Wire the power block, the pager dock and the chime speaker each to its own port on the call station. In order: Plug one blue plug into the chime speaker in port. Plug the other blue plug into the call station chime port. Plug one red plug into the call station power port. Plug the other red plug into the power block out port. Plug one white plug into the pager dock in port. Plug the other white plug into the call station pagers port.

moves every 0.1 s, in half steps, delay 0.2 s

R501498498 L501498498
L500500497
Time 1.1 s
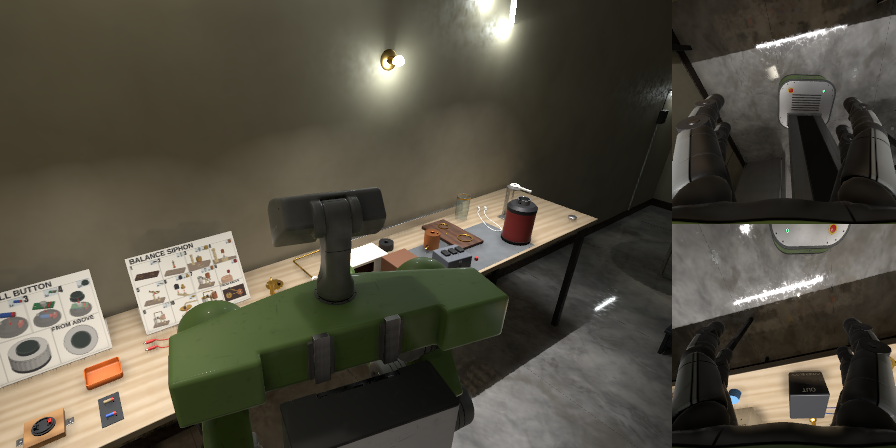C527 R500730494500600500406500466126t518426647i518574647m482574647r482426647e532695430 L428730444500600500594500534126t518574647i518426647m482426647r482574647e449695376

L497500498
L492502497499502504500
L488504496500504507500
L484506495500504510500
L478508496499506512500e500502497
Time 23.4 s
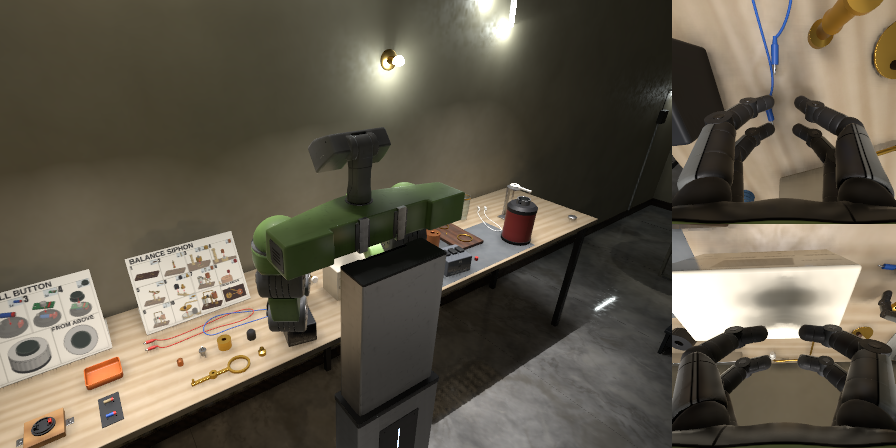C527 R511718628486597522415500447030t518477630i518522630m482522630r482478630e538696550 L458755595484599497479500598021t519518647i518481647m482481646r482519646e466689520

Lt500516504i500484504m500484504r500516504
Lt500532504i500465504m500466504r500534504
Lt500545500i500454500m500458501r500542501
Lt500535497i500461496m500461496r500539496
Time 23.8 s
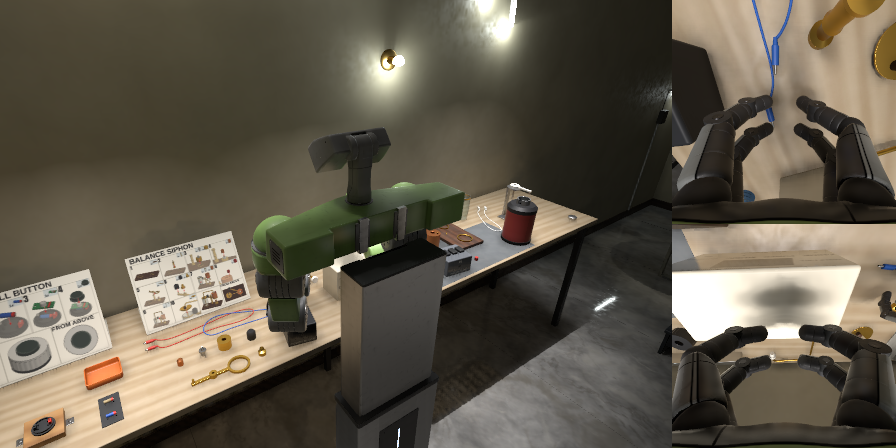C527 R511718628486597522415500447030t518477630i518522630m482522630r482478630e538696550 L458755595484599497479500598032t519524649i518477648m482477648r482523648e466689520

Lt500520496
Lt500511497
Lt500506498
hold
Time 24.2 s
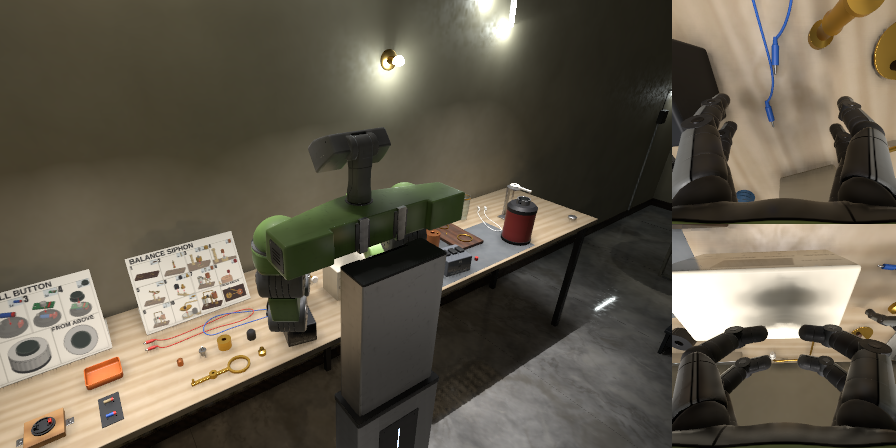C527 R511718628486597522415500447030t518477630i518522630m482522630r482478630e538696550 L458755595484599497479500598124t519570648i518429648m482430648r482570648e466689520

Lt500500499
Lt500492500i500505500m500505500r500495500
Lt500487501i500511500m500511500r500489500
Lt500487501i500511500m500511500r500489500
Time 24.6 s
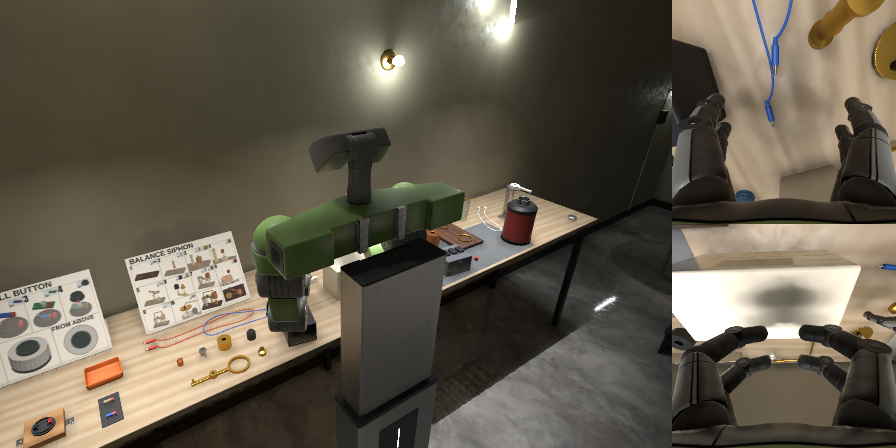C527 R511718628486597522415500447030t518477630i518522630m482522630r482478630e538696550 L458755595484599497479500598126t519575646i518426647m482427647r482573647e466689520

Lt500491499i500510499m500511499r500489499
Lt500494499i500510499m500511499r500489499
Lt500496500i500510500m500511500r500489500
Lt500495500i500511500m500512500r500488500
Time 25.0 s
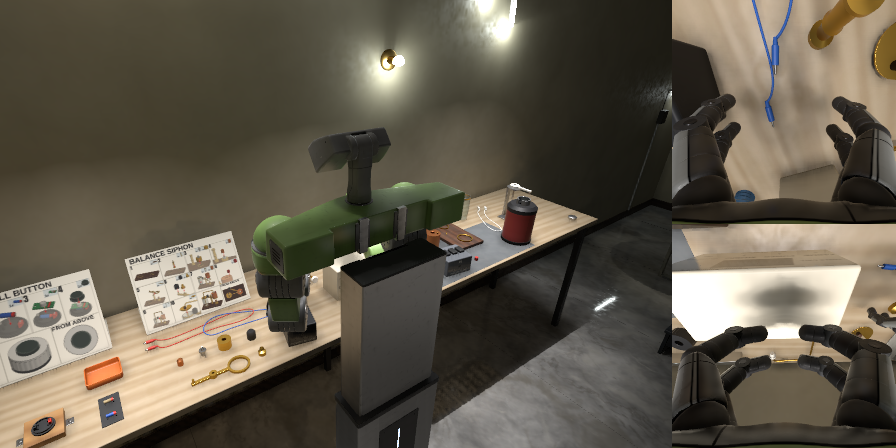C527 R511718628486597522415500447030t518477630i518522630m482522630r482478630e538696550 L458755595484599497479500598104t519560647i518440647m482440647r482560647e466689520

Lt500493500i500512497m500513495r500487495
Lt500492500i500511494m500512491r500488491
Lt500491500i500512487m500512485r500488485
Lt500491497i500512487m500511489r500489489
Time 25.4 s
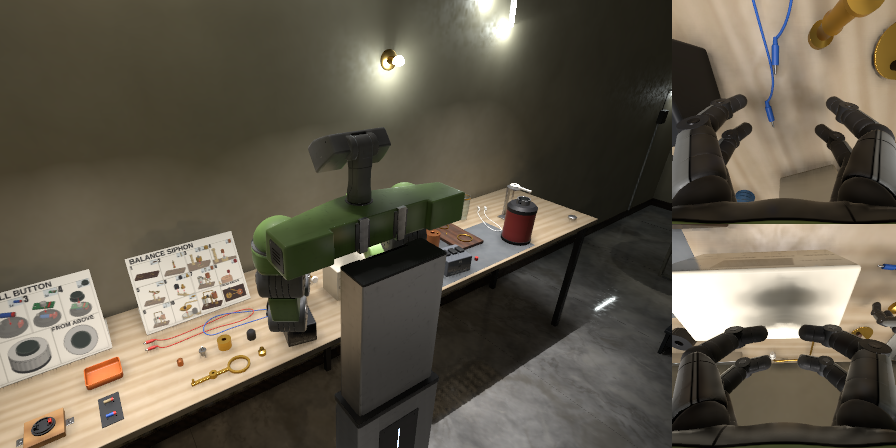C527 R511718628486597522415500447030t518477630i518522630m482522630r482478630e538696550 L458755595484599497479500598079t519551647i518456645m482458644r482542644e466689520

Lt500491493i500511491m500511494r500489494
Lt500491489i500510496m500509498r500491498
Lt500488487m500504499r500496499
Lt500490491m500503499r500497499
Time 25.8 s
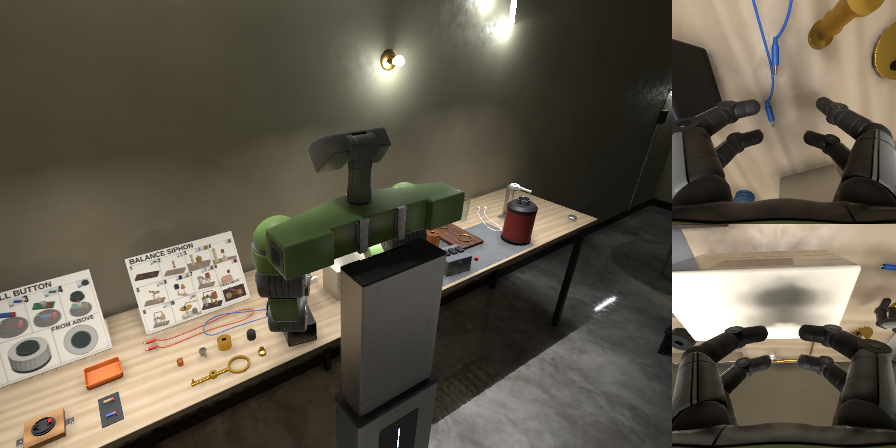C527 R511718628486597522415500447030t518477630i518522630m482522630r482478630e538696550 L458755595484599497479500598052t518539641i518471631m482472631r482527631e466689520

Lt500492496i500502500m500502500r500498500
Lt500495499
Lt500501502
Lt500497500
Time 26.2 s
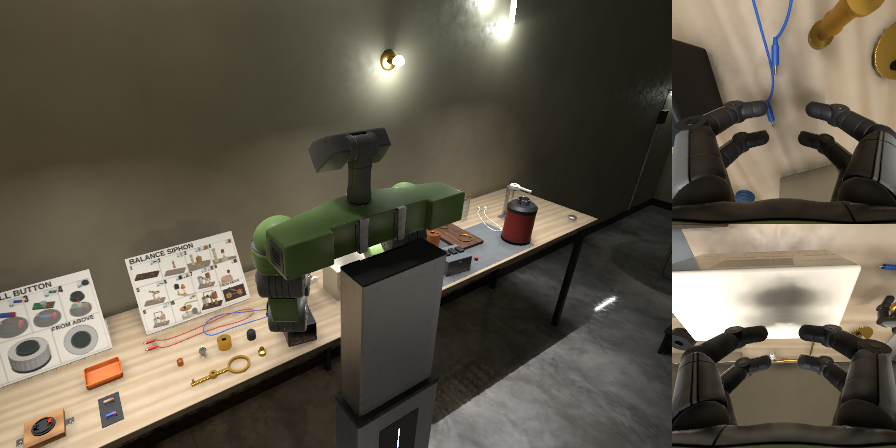C527 R511718628486597522415500447030t518477630i518522630m482522630r482478630e538696550 L458755595484599497479500598035t518528631i518476631m482476630r482524630e466689520

hold
L499504492500494500500
L497512480500480500500
L495518471500470500500
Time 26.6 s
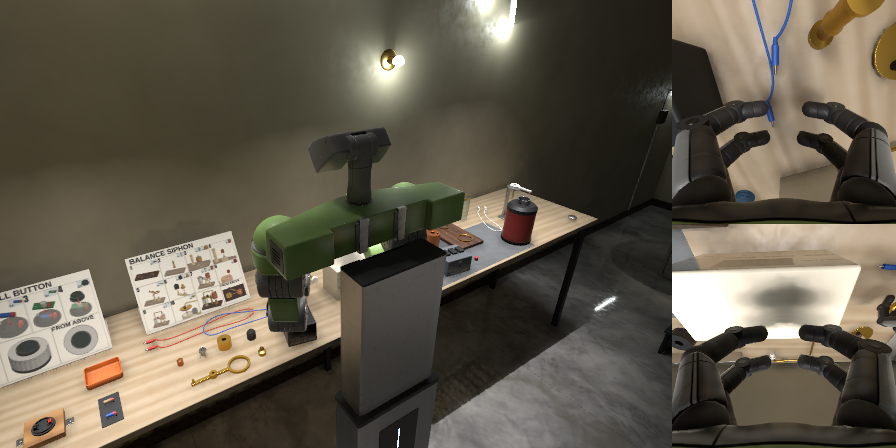C527 R511718628486597522415500447030t518477630i518522630m482522630r482478630e538696550 L458755595484599497479500598031t518524631i518477631m482477631r482523631e466689520

L494520468502468501500
L494514475502476501500
L495506486500488500500
hold
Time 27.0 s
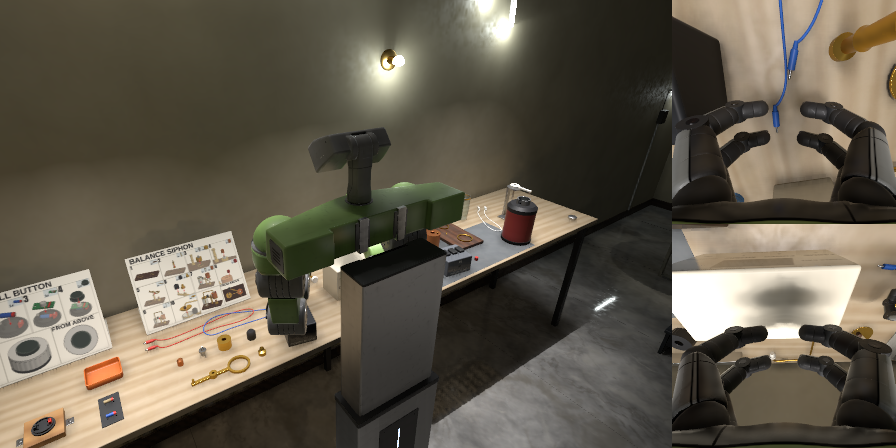C527 R511718628486597522415500447030t518477630i518522630m482522630r482478630e538696550 L457758591485599494462500592030t518523631i518477631m482477631r482523631e465690517

hold
hold
L503516492t500499500i500501500
L505536486501502498500t500497499i500506498m500506498r500494498
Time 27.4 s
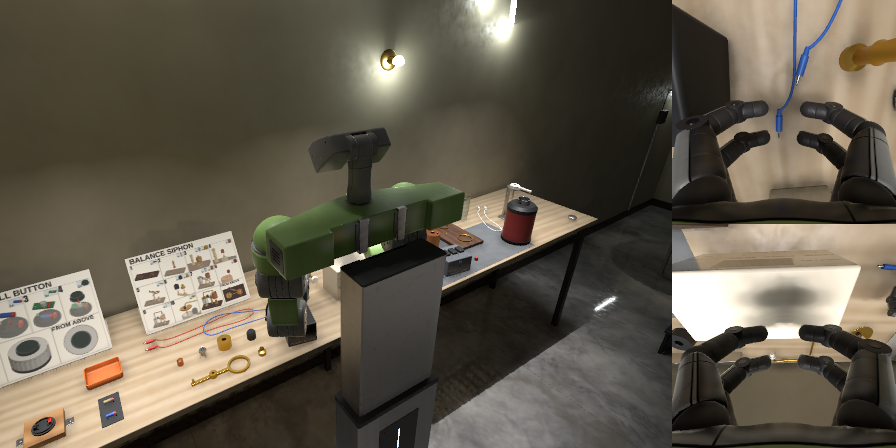C527 R511718628486597522415500447030t518477630i518522630m482522630r482478630e538696550 L457759589485599493457500590030t518523631i518477631m482477631r482523631e465691516

L505548486t500498500i500502500m500502500r500498500
L502546491t500498499i500504499m500504499r500496499
L501538496t500493497i500510496m500510496r500490496
L500528497t500500499i500501500m500501500r500499500
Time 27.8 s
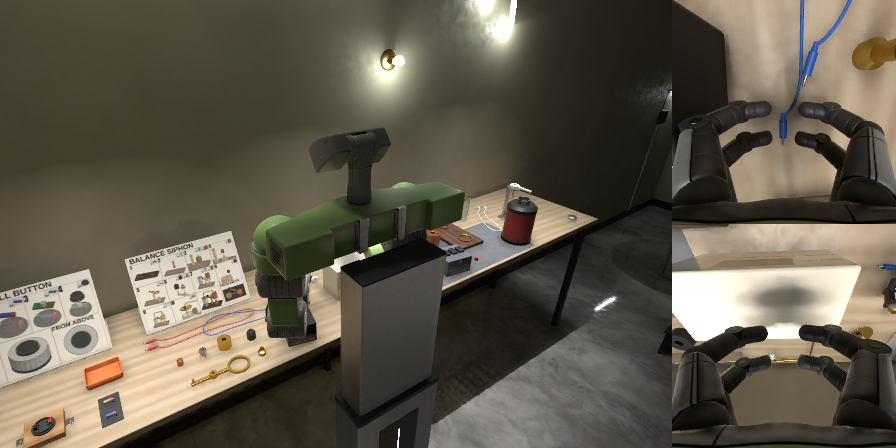C527 R511718628486597522415500447030t518477630i518522630m482522630r482478630e538696550 L457766588486599494458500591025t518521630i518480630m482480630r482520630e465694515

L500514497t500501502i500497502m500497502r500503502
Lt500502502
hold
L498500496m500497501r500503501
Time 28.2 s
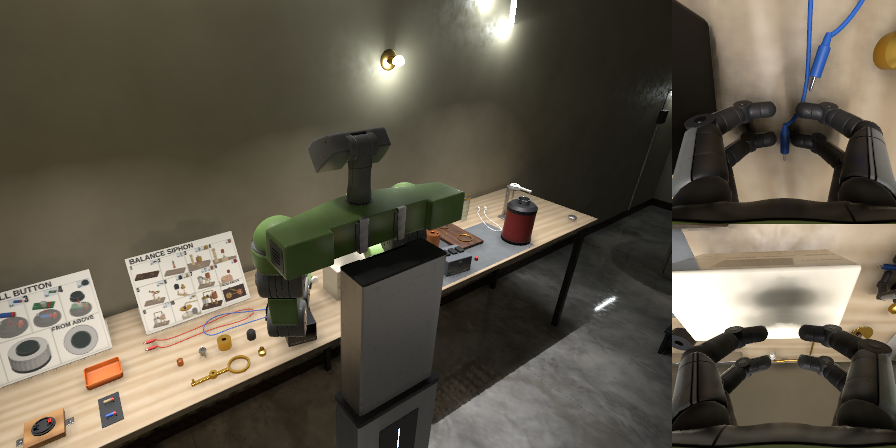C527 R511718628486597522415500447030t518477630i518522630m482522630r482478630e538696550 L457772587486599494458500591021t518519630i518482630m482483629r482517629e465696515

Lm500497501r500503501
hold
Lt500497500i500503500m500501501r500499501
Lt500495500i500505500m500504501r500496501
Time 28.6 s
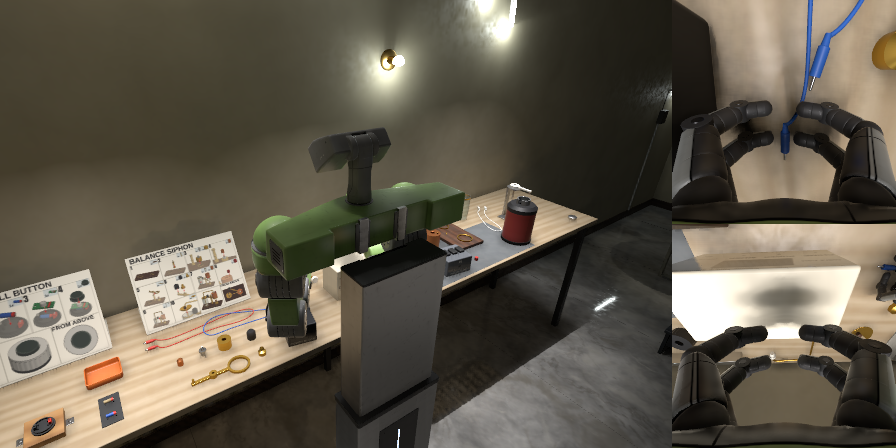C527 R511718628486597522415500447030t518477630i518522630m482522630r482478630e538696550 L457772587486599494458499591023t518519630i518480631m482481630r482519630e465696515

Lt500495500i500505500
Li500505499m500505500r500495500
Lt500497500i500505500m500505500r500495500
Li500505500m500505500r500495500
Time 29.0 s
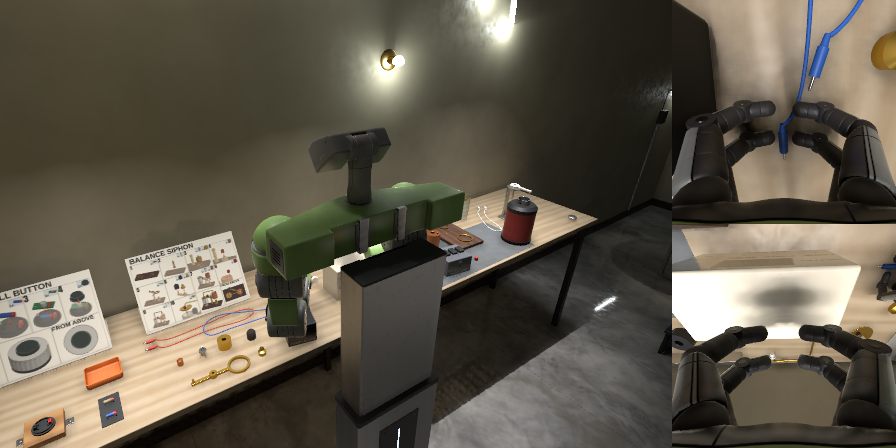C527 R511718628486597522415500447030t518477630i518522630m482522630r482478630e538696550 L457772587486599494458499591014t518515630i518484631m482484630r482516630e465696515

Lt500497500i500505500m500504500r500496500
Lt500497500i500505500m500499501r500501501
Lt500496500i500505500m500499500r500501500
Lt500496500i500505500
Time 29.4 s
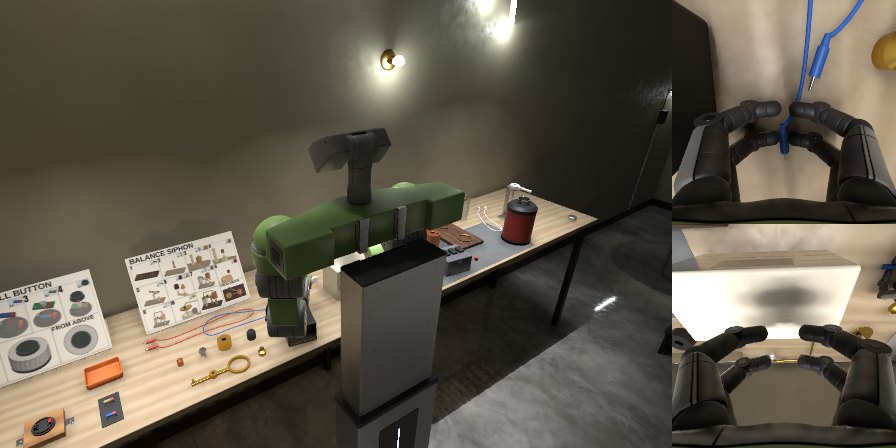C527 R511718628486597522415500447030t518477630i518522630m482522630r482478630e538696550 L457772587486599494458499591004t519511631i518491631m482488630r482512630e465696515

Lt500496500i500505500
Lt500496500i500506500
L500498497t500495500
L501492498t500495499i500505498
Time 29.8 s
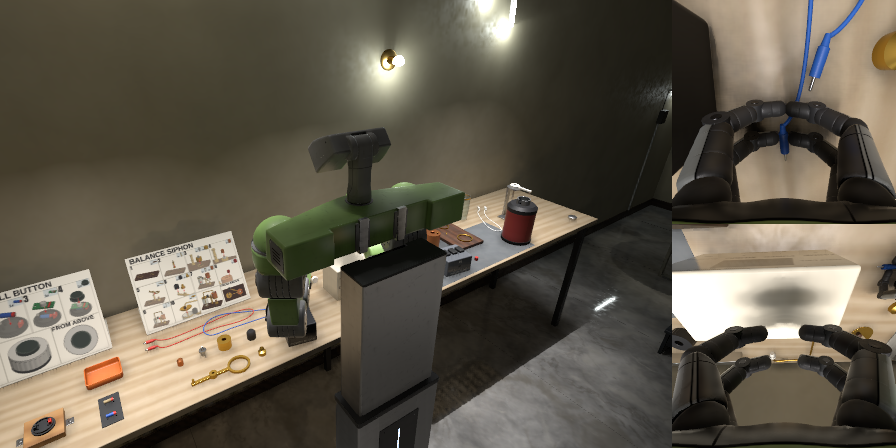C527 R511718628486597522415500447030t518477630i518522630m482522630r482478630e538696550 L457772587486599494458500591000t519508631i518495632m482488630r482512630e465696515

L502482497t500494498
L500462497t500497497i500506496m500502499r500498499
L498442496t500493494i500513491m500509496r500491496
L491418498505494496500t500488490i500520485m500515491r500485491
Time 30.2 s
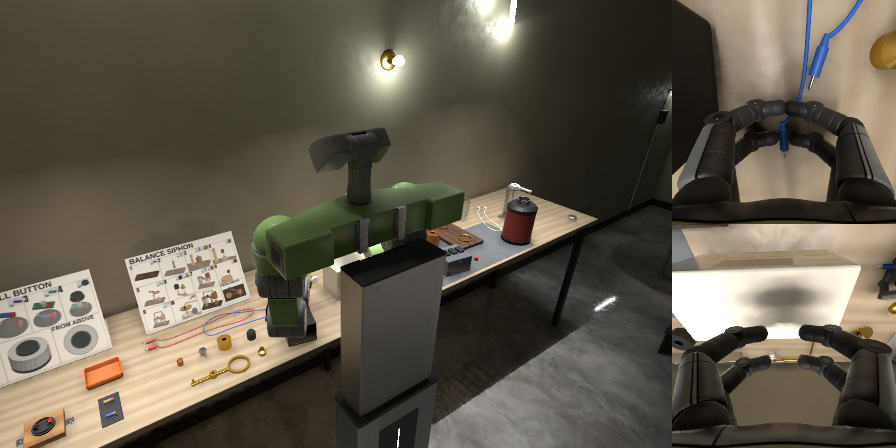C527 R511718628486597522415500447030t518477630i518522630m482522630r482478630e538696550 L458770587486599494458500591000t519506633i518495633m482487630r482513630e465696515

L482402497512488491500t500484488i500524481m500518489r500482489
L471390495522482487500i500521482m500514491r500486491
L460386493530476483500
L456386489534474481500e475490446
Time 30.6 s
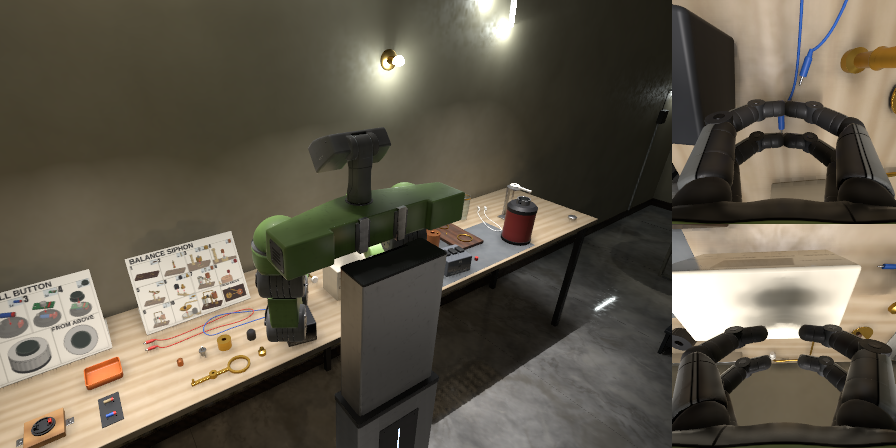C527 R511718628486597522415500447030t518477630i518522630m482522630r482478630e538696550 L456754587489599498454496589000t519505631i518496632m482494627r482506627e464691511

L457392487533476483500i500521483
L466416489525482487500
L478442493516488492500
L488472496508494496500
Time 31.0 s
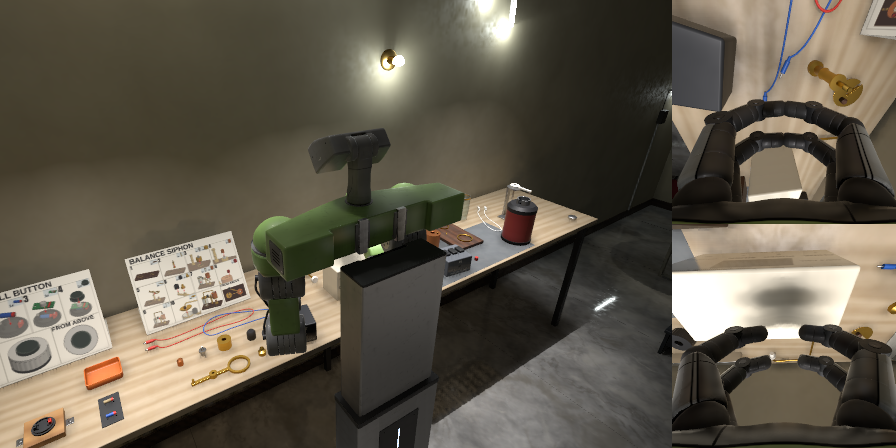C527 R511718628486597522415500447030t518477630i518522630m482522630r482478630e538696550 L448731586499598521439483577000t519505631i518495632m482494627r482506627e459688499

L496490499503498500500
hold
hold
L504512498496502502500t500486489
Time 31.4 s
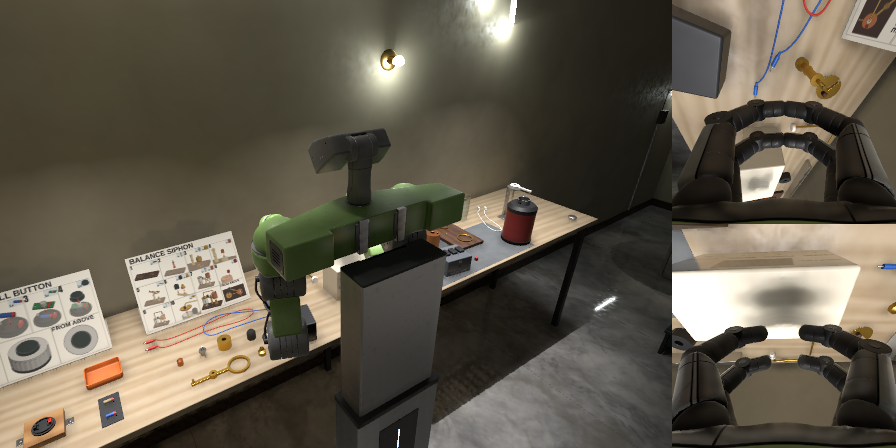C527 R511718628486597522415500447030t518477630i518522630m482522630r482478630e538696550 L445723586502596529434479572000t519505631i518495632m482494627r482506627e458687496

L508528499490504503500t500493493i500512489m500507495r500493495
L518554503482508507500t500506499i500495496m500494501r500506501
L526576505477512510500t500515501i500483499m500484503r500516503
L532586507473514512500t500516503i500483501m500484504r500516504
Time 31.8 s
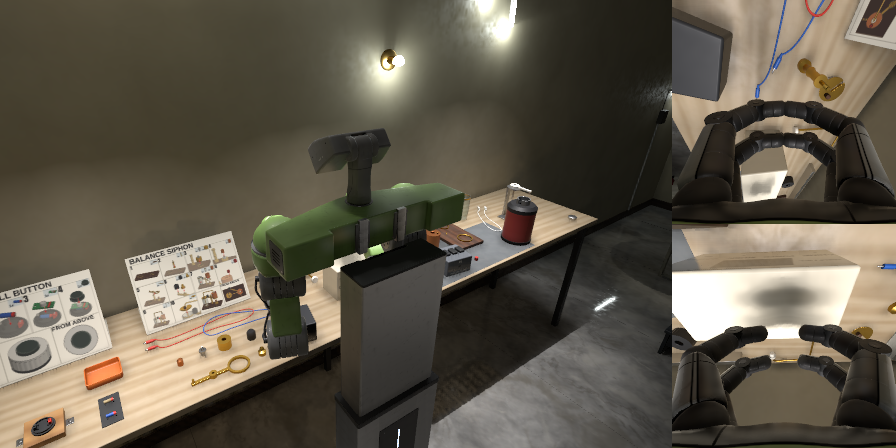C527 R511718628486597522415500447030t518477630i518522630m482522630r482478630e538696550 L446728586501597524436482574000t519505630i518495631m482494627r482506627e459688499

L535588507473514512500t500512502i500487502
L535588507475514513500m500495501r500505501
L533584503475514513500
L524562501482512511500t500500499
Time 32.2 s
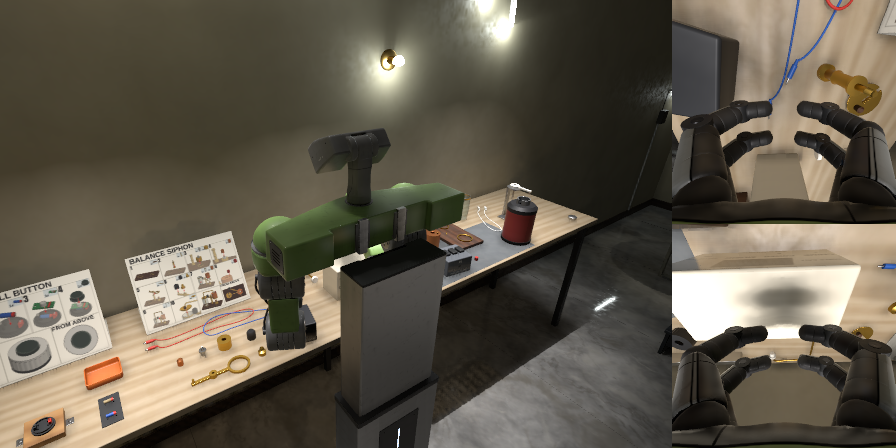C527 R511718628486597522415500447030t518477630i518522630m482522630r482478630e538696550 L453746588493600504445493583028t519522632i518479630m482478631r482522631e462690510

L514540501490508507500
L506518499498504503500
Le502520504
Re499498502 L500498497e500520500
